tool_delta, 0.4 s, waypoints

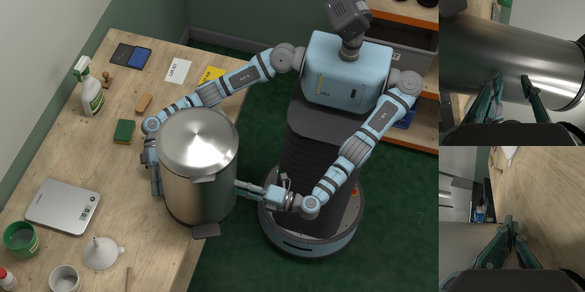R -216 1788 983, 12 42 -90, -34 87 36, 0. L 59 1637 919, -94 0 34, -8 -97 -21, 36. Camera 1823, 0 84 55, 100 0 0

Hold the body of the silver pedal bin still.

R495497502500499500501 L499500499501500500500
